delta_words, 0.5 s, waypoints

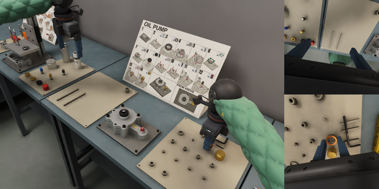R 243 574 485, 0 100 0, 64 0 77, 30. L -281 406 818, -1 100 0, 77 0 -64, 110. Base. Camera 1388, 2 61 79, 100 -3 0

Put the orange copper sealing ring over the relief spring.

R left 9 up 34 away 2 close 3 L right 0 B500500500
